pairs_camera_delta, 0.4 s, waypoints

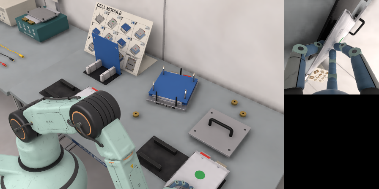R 158 338 1044, 60 -10 80, 28 -90 -33, 16, tips 0 -22 147, 9 9 149, -9 9 148. Base. Camera 991, -2 -75 -66

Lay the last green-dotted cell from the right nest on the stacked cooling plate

position x=-1 y=-11 z=-11 rotation rx=+10.8 ry=+5.9 rz=-7.1 grip=-7 thumb thumb_x=+0 thumb_y=+22 thumb_z=-11 index index_x=-27 index_y=-20 index_z=-23 middle middle_x=+27 middle_y=-19 middle_z=-22 | base forward=-1 left=+0 turn_left=+0.0
